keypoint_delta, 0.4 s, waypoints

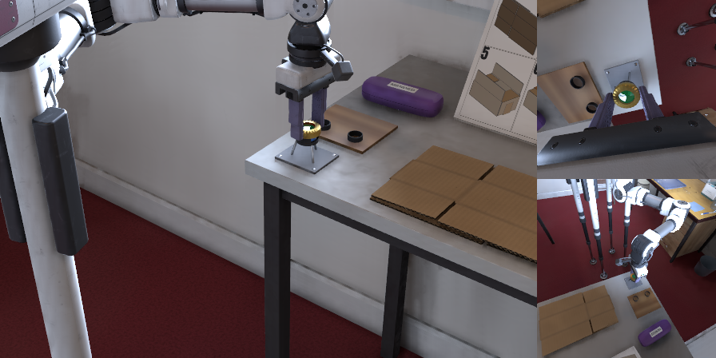R 61 723 1299, 0 100 0, -66 0 -75, 44. Base. Camera 785, 0 54 84, 100 1 0

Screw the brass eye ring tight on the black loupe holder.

R501499501511500450488500548 B500500500
